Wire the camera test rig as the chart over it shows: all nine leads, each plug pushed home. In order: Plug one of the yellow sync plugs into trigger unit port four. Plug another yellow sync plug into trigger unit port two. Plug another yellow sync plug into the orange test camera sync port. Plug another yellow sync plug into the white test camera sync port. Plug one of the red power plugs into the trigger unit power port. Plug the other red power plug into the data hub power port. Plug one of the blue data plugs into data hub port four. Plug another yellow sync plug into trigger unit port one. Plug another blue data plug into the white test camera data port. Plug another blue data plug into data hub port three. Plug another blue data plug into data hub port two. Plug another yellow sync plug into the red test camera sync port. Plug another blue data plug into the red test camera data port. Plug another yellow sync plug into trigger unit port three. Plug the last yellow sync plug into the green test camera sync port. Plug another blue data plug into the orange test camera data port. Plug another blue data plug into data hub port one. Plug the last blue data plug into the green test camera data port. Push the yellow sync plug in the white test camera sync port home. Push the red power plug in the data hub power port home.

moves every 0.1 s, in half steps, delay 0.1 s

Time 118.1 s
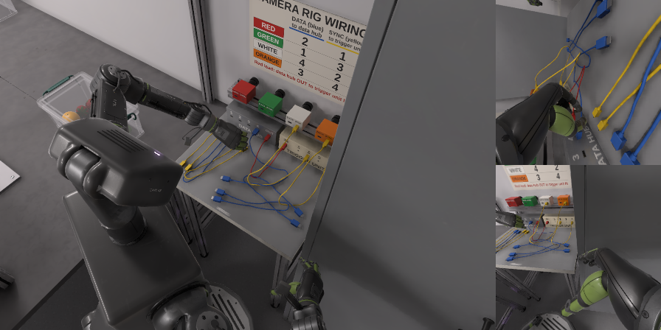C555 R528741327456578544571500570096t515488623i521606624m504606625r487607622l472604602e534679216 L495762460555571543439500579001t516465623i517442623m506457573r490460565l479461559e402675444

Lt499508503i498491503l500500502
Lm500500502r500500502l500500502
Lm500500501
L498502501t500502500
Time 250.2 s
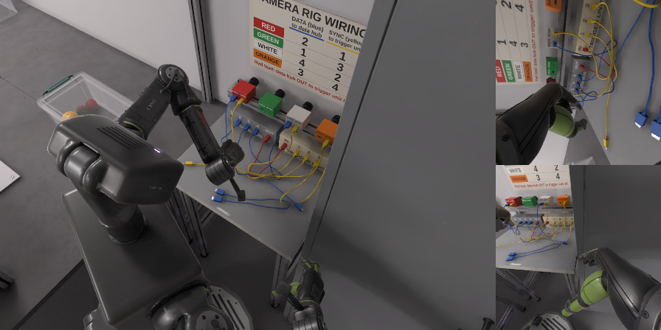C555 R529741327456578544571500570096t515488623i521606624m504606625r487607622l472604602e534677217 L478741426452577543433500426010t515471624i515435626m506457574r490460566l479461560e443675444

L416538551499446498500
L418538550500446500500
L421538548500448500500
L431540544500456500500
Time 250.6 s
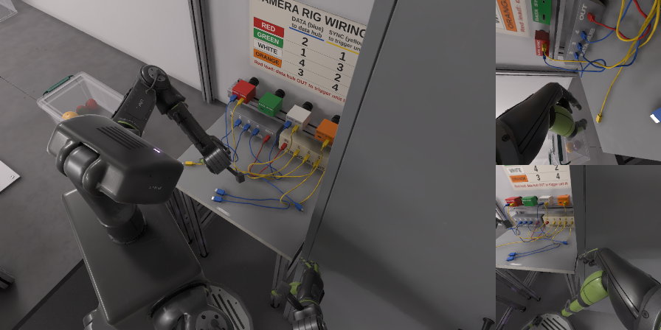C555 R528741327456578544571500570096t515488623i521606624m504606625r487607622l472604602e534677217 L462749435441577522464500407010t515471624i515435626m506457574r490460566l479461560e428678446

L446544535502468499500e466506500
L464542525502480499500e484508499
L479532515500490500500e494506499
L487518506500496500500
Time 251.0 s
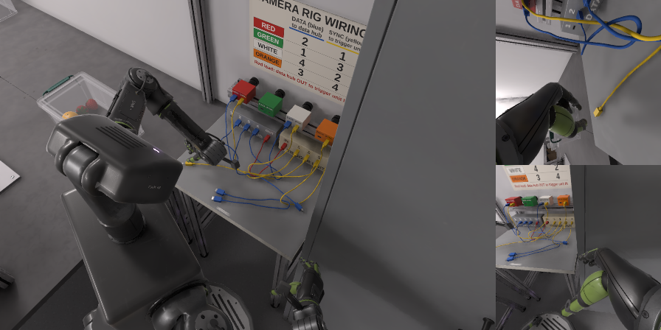C555 R528741327456578544571500570096t515488623i521606624m504606625r487607622l472604602e534677217 L448759443437577504494500400010t515471624i515435626m506457574r490460566l479461560e420680446

L496506501
L499500498
hold
hold
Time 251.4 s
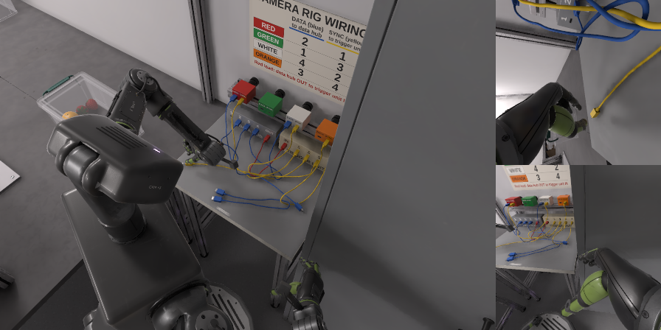C555 R528741327456578544571500570096t515488623i521606624m504606625r487607622l472604602e534677217 L446762445437577502497500400010t515471624i515435626m506457574r490460566l479461560e420680446

hold
hold
L500498497
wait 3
L499504498
L499512498500502500500
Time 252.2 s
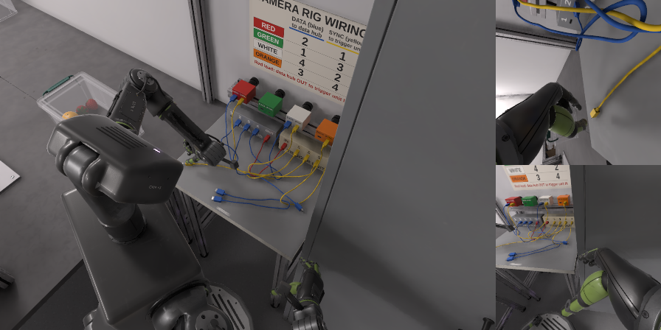C555 R528741327456578544571500570096t515488623i521606624m504606625r487607622l472604602e534677217 L447762444437577502497500400010t515471624i515435626m506457574r490460566l479461560e420680446

L499520498499504498500
L499526498499504498500
L497526500
L496524498
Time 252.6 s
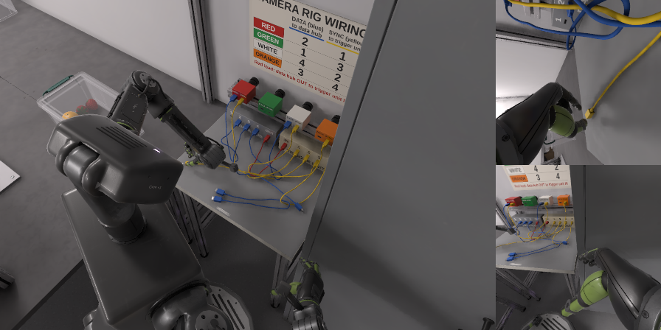C555 R528741327456578544571500570096t515488623i521606624m504606625r487607622l472604602e534677217 L447767444437578503495500400010t515471624i515435626m506457574r490460566l479461560e421682446

L497518500
L499510498
hold
Lt500495500i501507500
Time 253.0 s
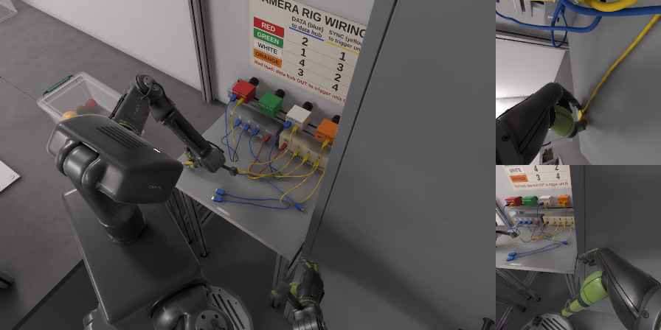C555 R528741327456578544571500570096t515488623i521606624m504606625r487607622l472604602e534677217 L447771444437578503495500400010t515471624i515435626m506457574r490460566l479461560e423685445

hold
Li501508499
Lt500496500i501509499
Lt500496500i501508499
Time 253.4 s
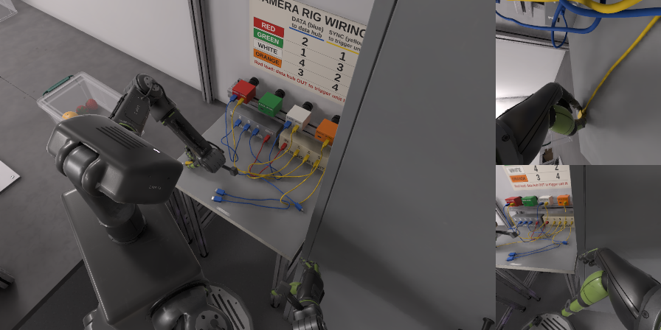C555 R528741327456578544571500570096t515488623i521606624m504606625r487607622l472604602e534677217 L447771444437578503495500400003t515466624i515439626m506457574r490460566l479461560e423685445

Lt500500499i500503499
Lt501491497i502512496m500500499r500500499l500500499
Lt502481493i504521491m500500497r500500497l501500497
Lt503475490i505526488
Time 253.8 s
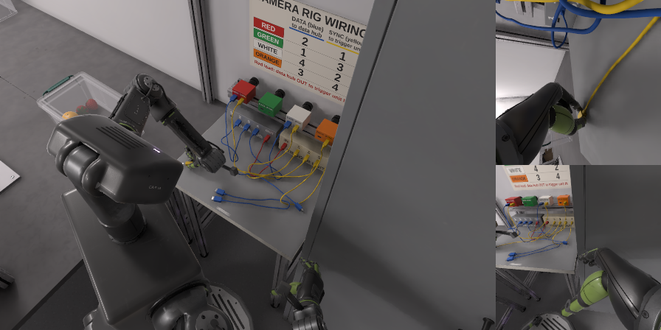C555 R528741327456578544571500570096t515488623i521606624m504606625r487607622l472604602e534677217 L447771444437578503494500400001t515466624i516442626m506457574r490460566l478461559e423685445

L499490498500502500500m500500497r500500497l501499497
L502478496t503476490i504526487m500500497r500500497l501500497
L511460495500512500500t503479492i504523490m500500497l500500498
L521448492500524500500t502487496i502516494m500500497r500500497l500500498
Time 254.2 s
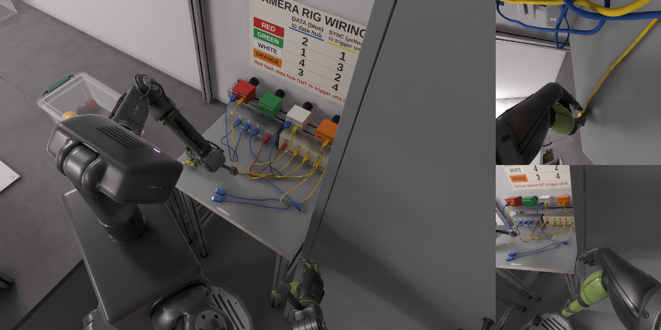C555 R528741327456578544571501570096t515488623i521606624m504606625r487607622l472604602e534677217 L447769444437578504494500400000t515464624i516443626m506457570r490460562l479460556e422684445

L532442487500540500500t502489497i502512496m500500497r500499497l500500498e499472506
L539442482500552500500m500500497l500499498e499470506
L542444480500558500500m500500497r500499498l500499498e493472505
L541446481500560500500m500500497e490470502
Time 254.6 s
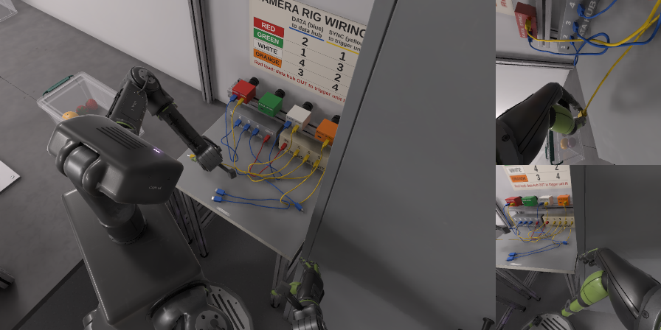C555 R528741327456578544571500570096t515488623i521606624m504606625r487607622l472604602e534677217 L454757442441578521466500406000t515465624i517443626m506456567r491460558l479460553e421678446

L541448481499562498500t502486495i501515494r499499499l500499499
L542450483499560498500t503483494i502518493m500499498l500499499
L546454492500560500500t503481493i503520492r499499499e449488497
L554460504500560500500t503479491i504522490m500499499r500499499e438492495
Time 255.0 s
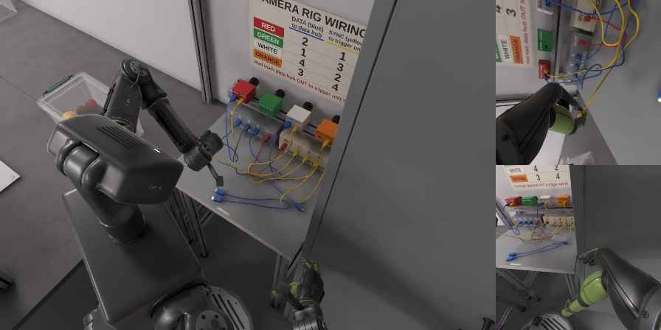C555 R529741327456578544571500570096t515488623i521606624m504606625r487607622l472604602e534677217 L464746439457578545427500431000t515465624i516443626m506456564r490459557l478459552e417672447

L560466512499560498500t503476490i504525488r500498499e437492490
L566468517499560498500t503476490i503526488
L565468520499560498500t504476490
L565468520499562498500
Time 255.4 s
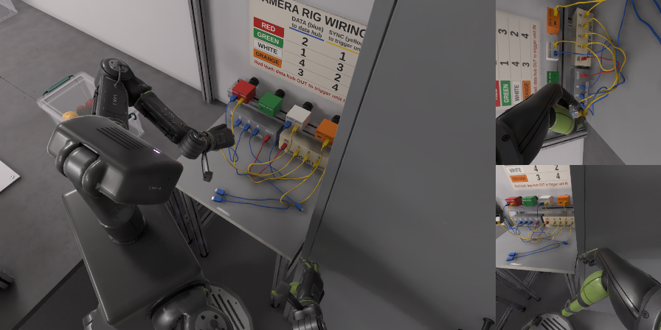C555 R528741327456578544571500570096t515488623i521606624m504606625r487607622l472604602e534677217 L478738442481578559405499470000t515464624i517444626m506455563r490457556l478458551e405670445

L564468519499562498500
L565468520497560500500
L567470522497558500500
L564474526496556498500e511478502
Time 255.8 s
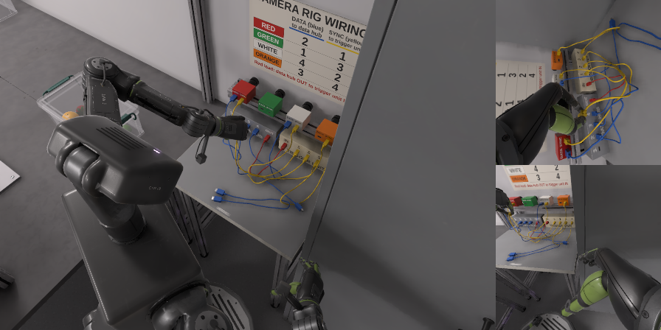C555 R528741327456578544571500570096t515488623i521606624m504606625r487607622l472604602e534677217 L494732446509578561401498516000t515464624i517444626m506455563r490457556l478458551e398667443

L556482534496548498500e521476505
L547490546498538497500e529488507
L540500550499526498500e530498508
L533502548500518497500
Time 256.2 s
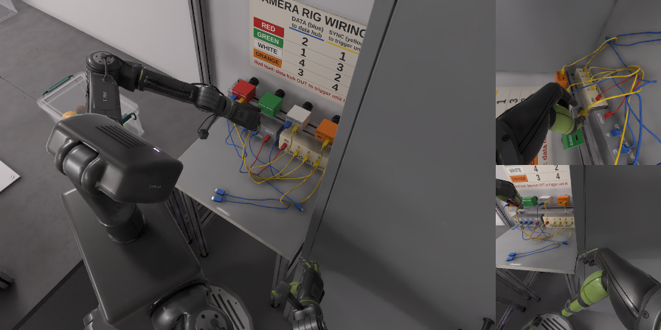C555 R529741327456578544571500570096t515488623i521606624m504606625r487607622l472604602e535677217 L506728452528579554412499547000t515464624i517444626m506455563r490457556l478458551e402664444

L523502533
L514502520t505476490
Lt505482494i502519492
L500498500t504489497i501512496
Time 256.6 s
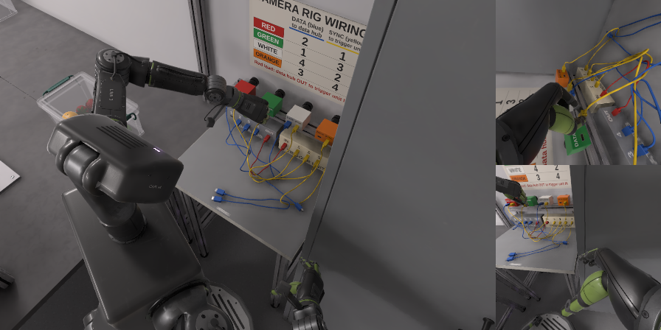C555 R528741327456578544571500570096t515488623i521606624m504606625r487607622l472604602e534677217 L513729461535579550418500557000t515464624i517444626m506455563r490457556l478458551e408663446

hold
Lt502488496
Lt501488496
hold
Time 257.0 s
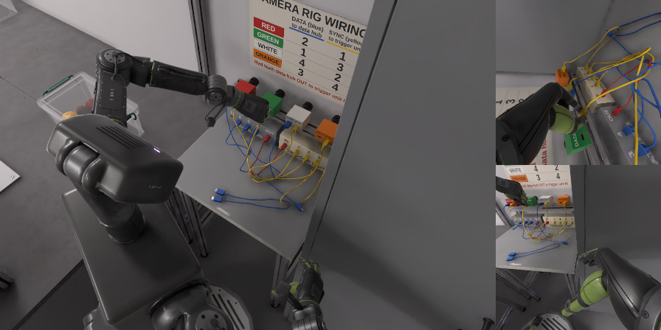C555 R528741327456578544571500570096t515488623i521606624m504606625r487607622l472604602e534677217 L513729461535579550418500557001t517465624i516443626m506455563r490457556l478458551e408663446

hold
hold
L498500501498504501500
L500500503497508502500
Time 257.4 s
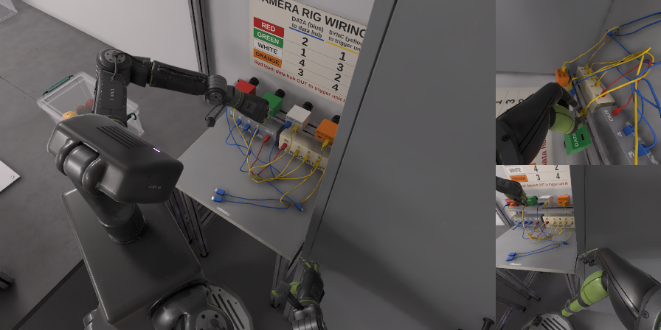C555 R528741327456578544571500570096t515488623i521606624m504606625r487607622l472604602e534677217 L513730461535579550418500557001t517465624i516443626m506455563r490457556l478458551e408663446

L502498503495510503500
L504498502495510503500
L505498504
L505496507500502500500t500489496i502513495
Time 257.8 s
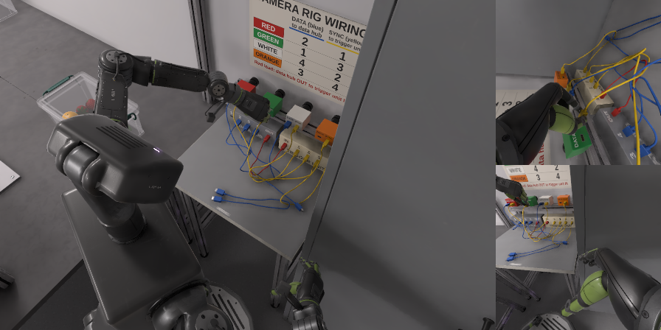C555 R528741327456578544571500570096t515488623i521606624m504606625r487607622l472604602e534677217 L514730462536581545422500562001t517465624i516443626m506455563r490457556l478458551e409664446

L505498507
L503498505
L505496507
L505496507
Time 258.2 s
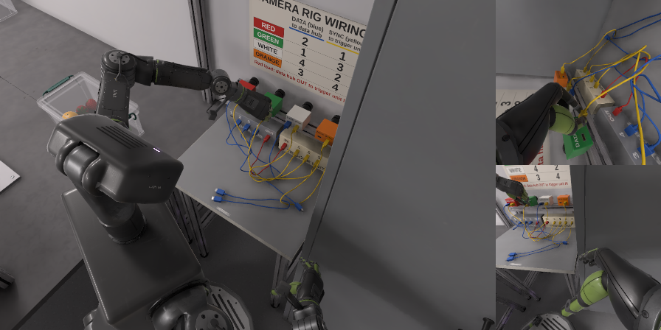C555 R528741327456578544571500570096t515488623i521606624m504606625r487607622l472604602e534677217 L515730464536582545422500563001t517465624i516444626m506455563r490457556l478458551e411665446

Lt500486496i502513495
L502498506t499484495i502516494
Lt499482494i503518493
Lt499479492i504521491
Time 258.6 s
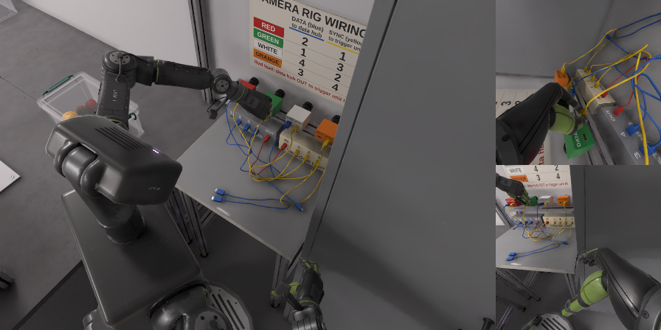C555 R528741327456578544571500570096t515488623i521606624m504606625r487607622l472604602e534677217 L516730464536582545422500563001t518465624i516444626m506455563r490457556l478458551e412665446

Lt499478491i504523489
Lt500475490i505526488
hold
Lt499476490
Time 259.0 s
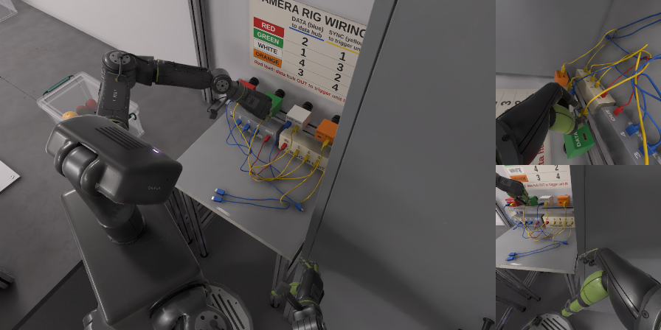C555 R528741327456578544571500570096t515488623i521606624m504606625r487607622l472604602e534677217 L516730464536582545422500563000t518464624i517444626m506455563r490457556l478458551e412665446

hold
hold
hold
hold
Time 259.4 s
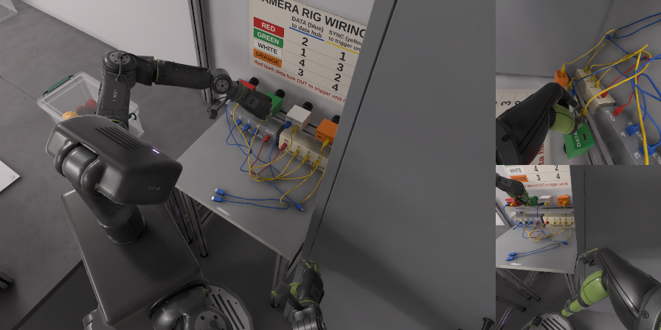C555 R528741327456578544571500570096t515488623i521606624m504606625r487607622l472604602e534677217 L516730464536582545422500563000t518464624i516443626m506455563r490457556l478458551e412665446

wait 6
Re498508497 L505500511t498477490i505526487e503512500
L506500515502502499500
L503498515502502499500
hold
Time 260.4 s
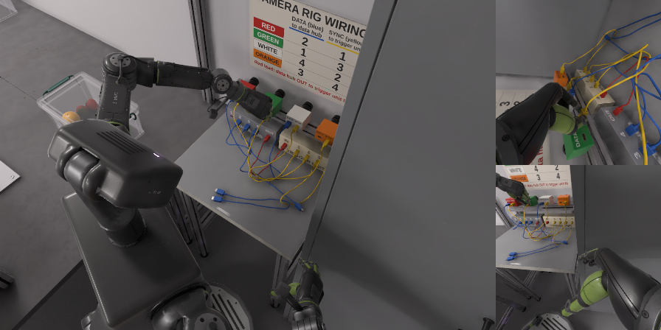C555 R528741327456578544571500570096t515488623i521606624m504606625r487607622l472604602e534678217 L516730464536582544423500564000t518464624i516443626m506455563r490457556l478458551e412667446

hold
L506502513
hold
Lt496477490
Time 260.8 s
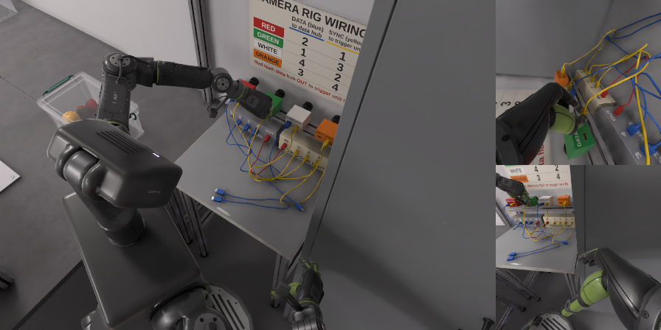C555 R528741327456578544571500570096t515488623i521606624m504606625r487607622l472604602e534678217 L516730464537582544423500564000t518464624i517443626m506455563r490457556l478458551e412666446

hold
hold
hold
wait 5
L500500507
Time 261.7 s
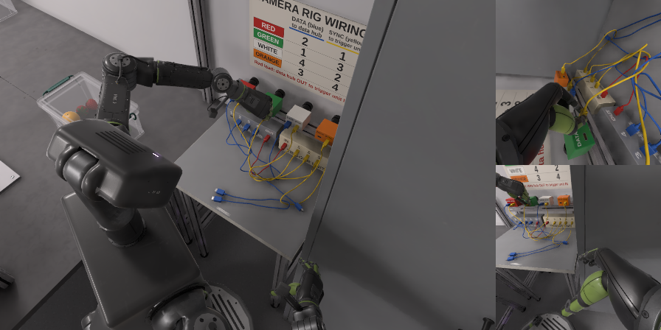C555 R528741327456578544571500570096t515488623i521606624m504606625r487607622l472604602e534678217 L516730464537582544423500564000t518464624i517443626m506455563r490457556l478458551e412666446

L496502501502498499500t495477490i504527487
L493502493
L492498489
L493498490500498500500t504481493i503523490
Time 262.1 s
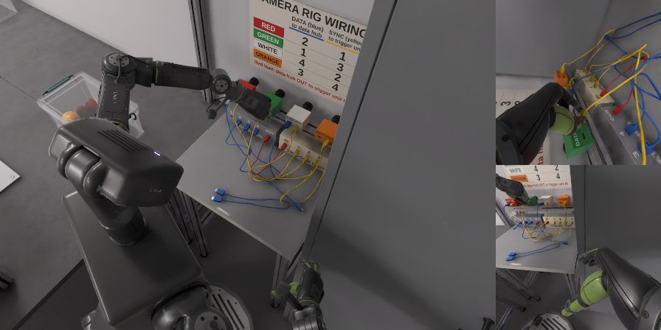C555 R528741327456578544571500570096t515488623i521606624m504606625r487607622l472604602e534678217 L515730464537582545423500564000t510463623i517444626m506455563r490457556l478458551e410666446

Lt509489497i501514494
Lt512492499i500510496
Lt512490498
hold
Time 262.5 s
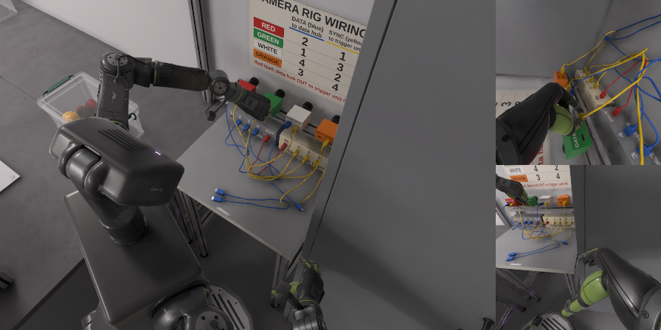C555 R528741327456578544571500570096t515488623i521606624m504606625r487607622l472604602e534678217 L514730463536582545422500563000t508465623i517445625m506455563r490457556l478458551e409666446

Li502511496
hold
hold
hold
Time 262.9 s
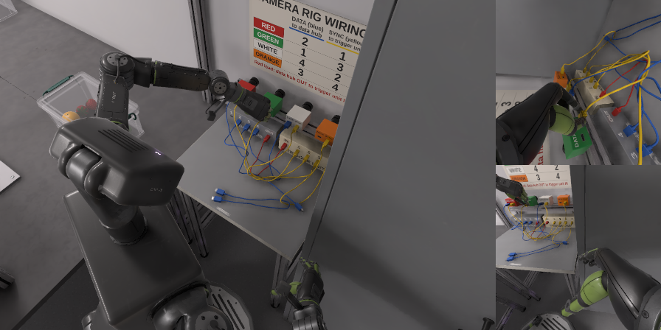C555 R528741327456578544571500570096t515488623i521606624m504606625r487607622l472604602e534678217 L514730463536582545422500563001t514466624i516444625m506455563r490457556l478458551e409666446

hold
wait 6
L499498498502492499500
L500496497505486497500
L502496496505484497500
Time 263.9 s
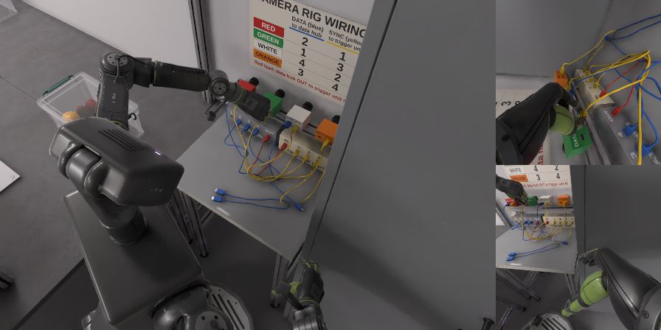C555 R528741327456578544571500570096t515488623i521606624m504606625r487607622l472604602e534678217 L514730463535581546421500561001t514466624i516444625m506455563r490457556l478458551e409666446

L502496496505486497500
L500496497503492498500
L500496500t504486496i501510496
L501498502
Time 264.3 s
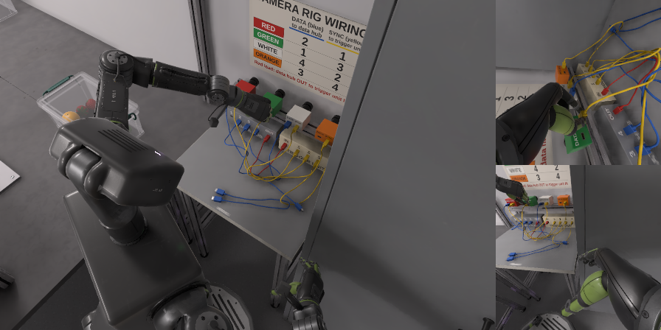C555 R528741327456578544571500570096t515488623i521606624m504606625r487607622l472604602e534678217 L515730463533579552415500553001t514466624i516444625m506455563r490457556l478458551e409664446

L502498503
L503498505
L505496507
hold
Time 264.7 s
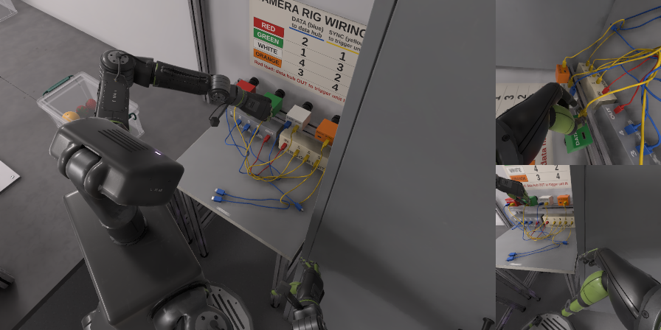C555 R528741327456578544571500570096t515488623i521606624m504606625r487607622l472604602e534678217 L515730463533579552415500553001t516465624i516443626m506455563r490457556l478458551e410664446

L500498503
L498498501
Lt502487496i502513496
L498498501t502482494i503518493
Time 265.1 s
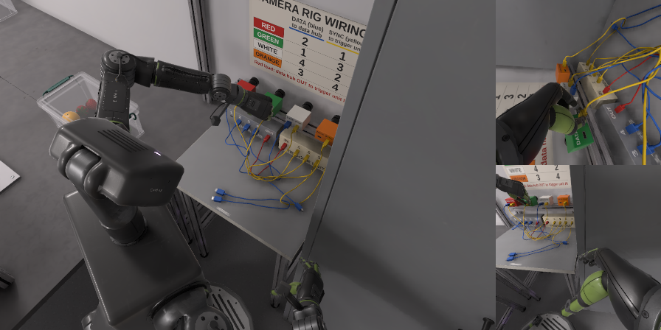C555 R528741327456578544571500570096t515488623i521606624m504606625r487607622l472604602e534678217 L516730464533579552415500553001t516465624i516443626m506455563r490457556l478458551e411664446

L499498508502508499500t502485495i503515495
L499498516502516499500t502482494i503518493
L500498522502516499500t502479492i504522491
L502498523502514499500t503476490i505525489
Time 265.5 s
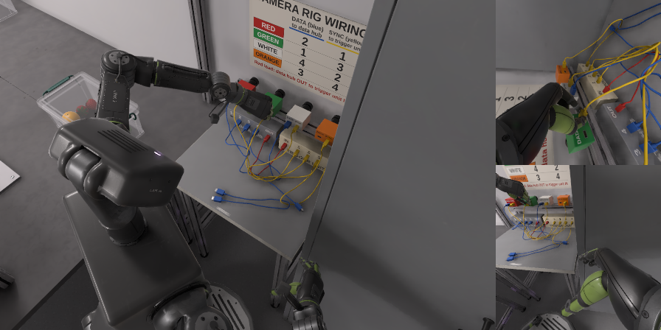C555 R528741327456578544571500570096t515488623i521606624m504606625r487607622l472604602e534678217 L516730465536579550419500558000t516464624i516443626m506455563r490457556l478458551e411665446

L504498527502510499500t503473488i506527486
L508498529500506497500t502471486i506531484
L506498525t502471486i507532483
hold
